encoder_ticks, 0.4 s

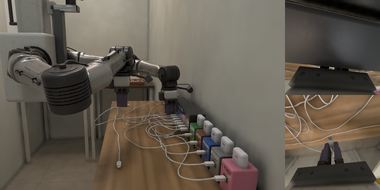R joints 79 58 -71 132 92 -101 73, 382 -241 129, 0 0 -100, 1 -100 0, 12. L joints 86 -2 -92 61 -96 85 -116, 596 -89 48, 6 0 -100, 0 -100 0, 15. Torso joints 272. Base. Camera 395 -1063 333, 7 98 -21, 100 -8 1
2951,2711,1239,3555,3099,899,2879,12,3025,2022,1003,2741,961,3013,724,15,272,0,0,2048

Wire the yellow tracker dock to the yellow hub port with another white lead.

2951,2711,1239,3554,3099,899,2879,0,3026,2021,1003,2738,962,3014,722,30,272,0,0,2048
